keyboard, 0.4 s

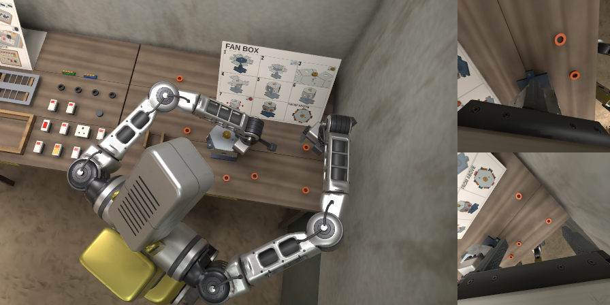R 328 1114 388, 0 100 0, 74 0 -68, 110. L 104 1257 451, -5 100 6, -64 2 -77, 0. Base. Camera 1353, 4 95 32, 100 -4 0

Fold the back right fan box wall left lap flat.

L> a5 w2
